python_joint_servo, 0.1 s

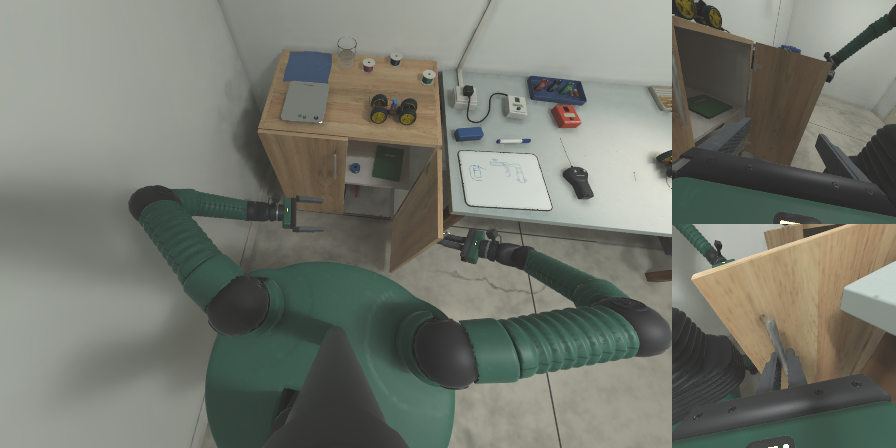R joints 74 79 33 90 12 54 42, 420 -315 671, 26 80 -54, 95 -30 0, 12. L joints 62 86 29 102 38 50 21, 420 142 682, 25 -93 -27, -96 -27 2, 110. Torso joints 532. Base. Camera 89 11 1493, 35 7 -93, 20 -98 0
right.servo_j([1.293, 1.383, 0.583, 1.569, 0.213, 0.941, 0.738])
right.gripper.move(0.012)
left.servo_j([1.080, 1.494, 0.514, 1.779, 0.663, 0.865, 0.361])
left.gripper.move(0.110)
torso.move(0.532)
base.move(0.000, 0.000, 0.000)

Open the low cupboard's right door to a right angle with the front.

right.servo_j([1.287, 1.387, 0.575, 1.525, 0.207, 0.977, 0.738])
right.gripper.move(0.000)
left.servo_j([1.081, 1.493, 0.514, 1.780, 0.663, 0.865, 0.360])
